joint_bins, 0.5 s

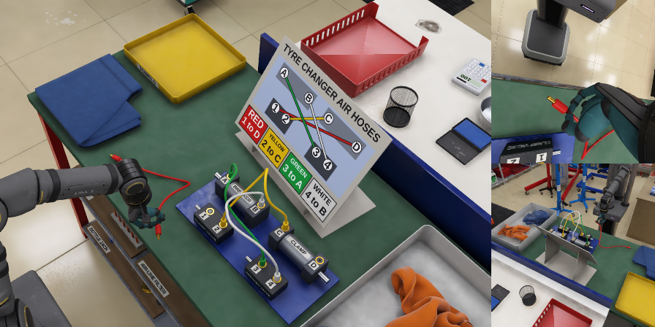R joints 110 -26 114 109 32 55 -152, 469 74 95, 59 -32 -74, -54 52 -66, 0, tips 16 30 91, 18 45 93, 6 38 53. Torso joints 529. Base. Camera 130 -607 1315, 41 45 -80, 78 -63 4

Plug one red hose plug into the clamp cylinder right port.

128 128 128 128 128 128 128 0 128 128 128 128 128 128 128 128 128 128 129 111 128
